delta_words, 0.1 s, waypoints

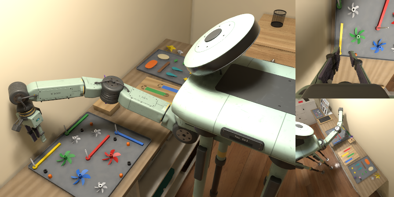R -519 879 802, 1 100 0, 90 -1 -43, 28. Base. Camera 1041, -3 65 76, 100 5 0

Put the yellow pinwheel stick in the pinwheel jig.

R left 24 down 17 away 8 cw 6 tipleft 1 B500500500
